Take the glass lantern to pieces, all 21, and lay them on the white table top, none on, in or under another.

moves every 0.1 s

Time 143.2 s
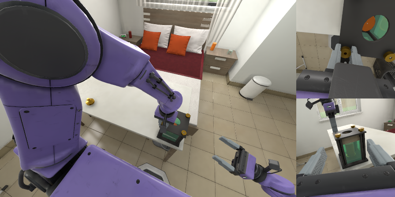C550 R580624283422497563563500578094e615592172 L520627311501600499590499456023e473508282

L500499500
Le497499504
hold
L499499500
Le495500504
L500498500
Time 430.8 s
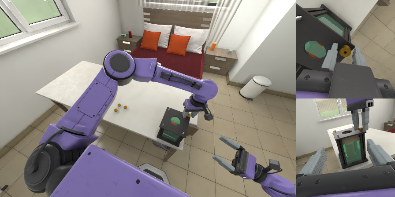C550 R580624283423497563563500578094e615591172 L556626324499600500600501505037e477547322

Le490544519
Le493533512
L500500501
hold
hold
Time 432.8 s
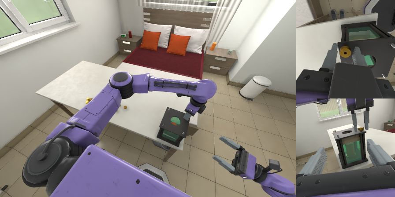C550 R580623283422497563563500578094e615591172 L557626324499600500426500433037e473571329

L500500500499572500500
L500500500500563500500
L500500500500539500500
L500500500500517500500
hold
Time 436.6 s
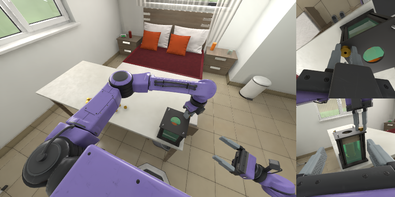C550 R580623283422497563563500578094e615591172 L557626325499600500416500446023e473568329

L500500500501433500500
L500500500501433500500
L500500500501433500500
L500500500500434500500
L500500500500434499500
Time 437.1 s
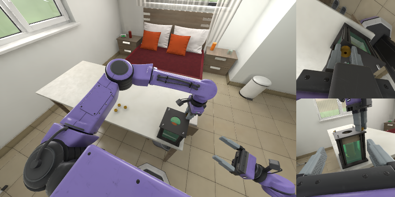C550 R580623283422496563563500578094e615591172 L557626325499600501505501400023e475554326

L500500500500434500500
L500500500501433500497
L500500500501433500497
L500500500501433500497
L500500500500434500497
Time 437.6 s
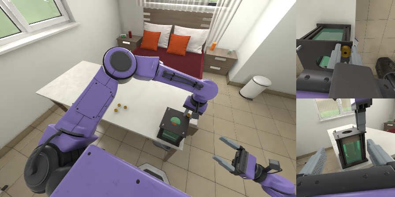C550 R580623283422496563563500578094e615591172 L556626325499600500589501454023e479542319

L500500500500434499497
L500500500501433499497
L500499500501433500497
L500499500501448500497
L500499500500464500497
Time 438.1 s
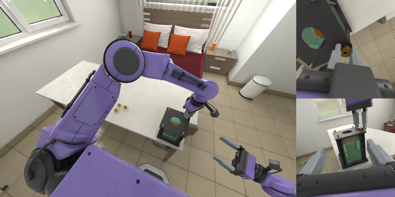C550 R580623283422496563563500578094e615591172 L556626325499600500590501544023e484532308

L500500500500467500500
L499500500500500500500
hold
hold
hold
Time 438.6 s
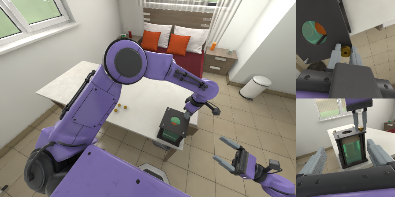C550 R580623283422496563563500578094e615591172 L556626325499600500581501559023e485531307

hold
L500500500500500500514
hold
hold
hold
hold
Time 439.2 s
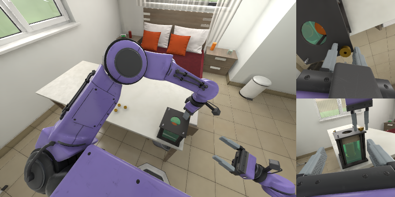C550 R580623283422497563563500578094e615591172 L556626325499600500581501558037e485531307

Le492509514
Le485519527
L500500500e481527534
Le482532533
Le483537531
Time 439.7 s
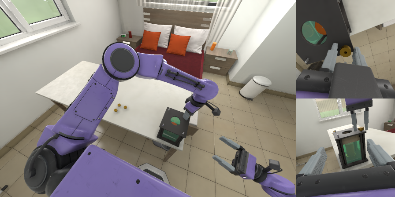C550 R580623283422497563563500578094e615591172 L556626324499600500581501558037e480539317

Le485542528
Le486544524
Le490545519
hold
Le497517505
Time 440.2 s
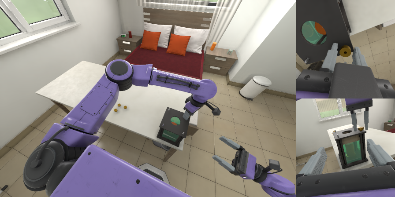C550 R580623283422497563563500578094e615591172 L556626324499600500581501558037e474558327

L500500500
hold
hold
L500500500500502500500
L499500500500520500500
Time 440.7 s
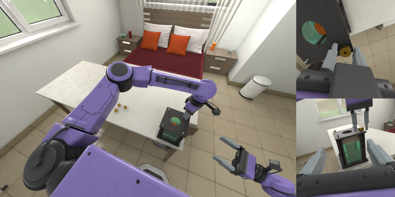C550 R580623283422497563563500578094e615591172 L556626325499600500581501558037e474559327

L499500500500544500500
L500500500499563500500
L500500500499570500500
L500500500499572500500
L500500500500572500500
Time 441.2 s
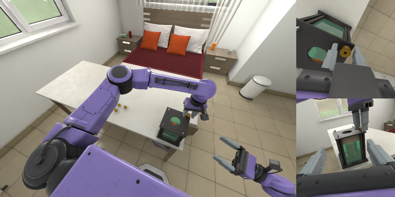C550 R580623283422497563563500578094e615591172 L556626325499600500596501474037e473564328

L500500500500572500500
L500500500500572500500
L500500500500572501500
L500499500500572501500
L499500500499572501500
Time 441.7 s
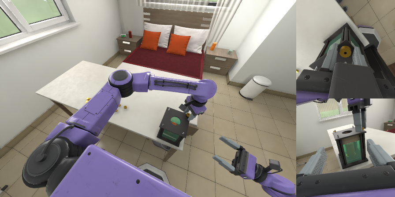C550 R580623283422497563563500578094e615591172 L557626325499600500517501402037e473569329

L499500500499572500500
L500500500499571500500
L500500500500570500500
L500500500500551500500
L500500500500528500500
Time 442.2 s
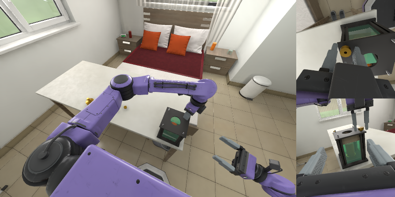C550 R580623283422497563563500578094e615591172 L557626324499600500423499437037e473574329

hold
hold
hold
L500500500500499500497
hold
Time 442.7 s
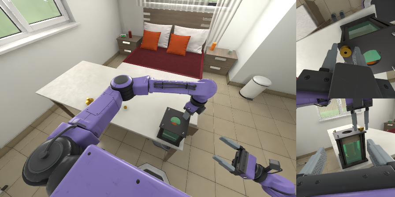C550 R580623283422497563563500578094e615591172 L557626324499600500418499443035e473575329

L500500500500500500497
hold
L499500500500500500497
hold
L499500500500500500497
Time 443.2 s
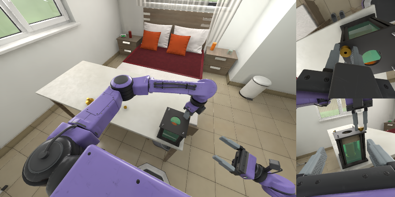C550 R580623283422496563563500578094e615591172 L557626324499600500418499443029e473575329

hold
L500500500500500500497
hold
L500500500500500500497
hold
L500500500500500500497
L500500500500500500497
L500500500500500500497
L500500500500500500497
L500500500500500500497
L500500500500500500497
L500500500500500500497
L500500500500500500497
L500500500500500500497
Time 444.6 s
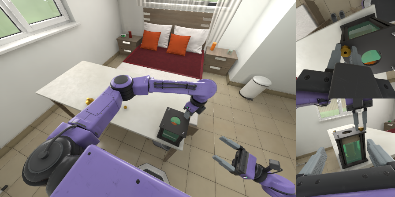C550 R580623283422497563563500578094e615591172 L557626324499600500418499443023e473574329

L500500500500498500497
L500500500500481500497
L500500500501458500497
L500500500501440500500
L500500500501434500500
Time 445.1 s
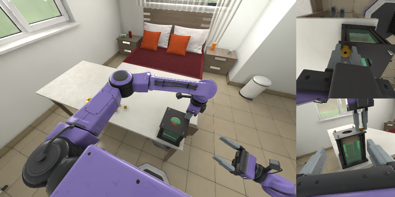C550 R580623283422496563563500578094e615591172 L557626325499600501458500409023e474569329

L500500500500432499500
L500500500500432499500
L499500500500432500500
L500500500500432500500
L500500501501432500500
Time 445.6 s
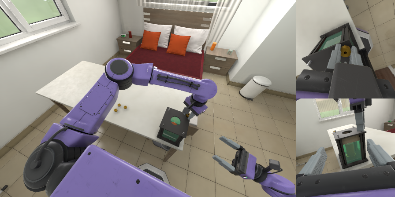C550 R580623283422496563563500578094e615591172 L557626325499600500559501419023e475555326

L500500501501432500500
L500499500501432500500
L500499500500432500500
L500499500500432499500
L500499501501432499500
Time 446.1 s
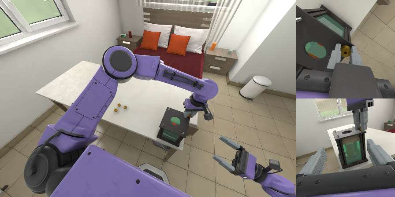C550 R580623283422496563563500578094e615591172 L556626325499600500599501513023e478542319

L500499500501432500500
L500499500501432500500
L500499501501441500500
L500499501500463500500
hold
